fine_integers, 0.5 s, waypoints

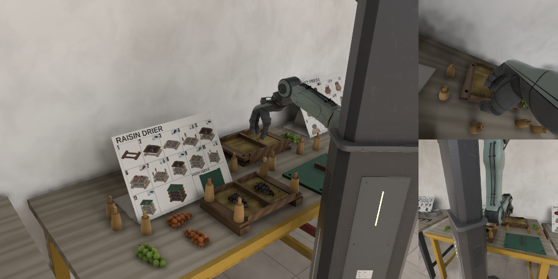R 423 252 151, -5 11 -99, 93 38 0, 38, tips 19 27 149, 31 85 150, 8 85 150, -13 49 79. Base. Camera -1058 465 782, 91 0 -41, 0 -100 1
42277,25241,15135,-17000,-25243,-943,3835,1943,2740,14862,3064,8480,15018,828,8490,14954,-1322,4886,7936,0,0,0

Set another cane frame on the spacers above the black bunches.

49334,25288,13672,-24194,-19463,-757,3853,1964,2693,14864,3062,8485,15016,825,8446,14951,-1322,4885,7923,24,-1,-2
